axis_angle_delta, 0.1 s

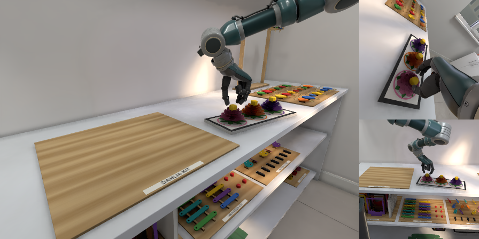R 315 -481 90, 0 0 -100, -56 -83 0, 34, tips 15 22 124, 24 72 125, 6 72 125, -10 40 66, -21 39 60. Base. Camera 100 158 261, 54 -77 -35, -82 -57 -2

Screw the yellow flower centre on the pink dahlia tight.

position: 0.0 0.0 -0.5; rotation: 0.01 0.01 1.00 8.4; gripper: 3.4; thumb: 0.0 0.0 0.0; index: 0.0 0.0 0.0; middle: 0.0 0.0 -0.1; ring: 0.0 0.0 0.0; little: -0.1 0.0 0.0
base: 0.0 0.0 0.0
